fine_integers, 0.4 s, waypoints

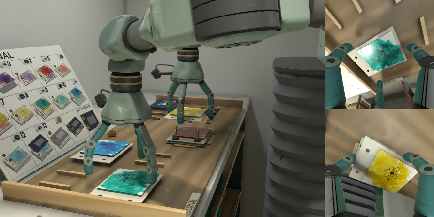R 442 -4 82, 0 0 -100, -1 -100 0, 115, tips 0 -64 148, 58 31 147, -57 32 147. L 470 349 59, 0 2 -100, 0 -100 -2, 130, tips 0 73 147, 63 -36 147, -63 -36 147. Base. Camera 201 937 325, 31 -92 -23, -95 -32 0
44208,-362,8219,31374,-158,28,11451,0,-6403,14770,5816,3150,14683,-5737,3179,14685,46992,34868,5884,-31265,-23,-20,12995,0,7291,14722,6328,-3647,14685,-6321,-3648,14689,0,0,0

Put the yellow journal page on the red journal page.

42658,1222,6788,31404,-157,-23,9976,0,-5816,14823,4023,2718,14785,-3961,2715,14784,47001,34818,5908,-31265,-23,-21,13007,0,7259,14716,6306,-3634,14685,-6343,-3678,14691,20,-2,1
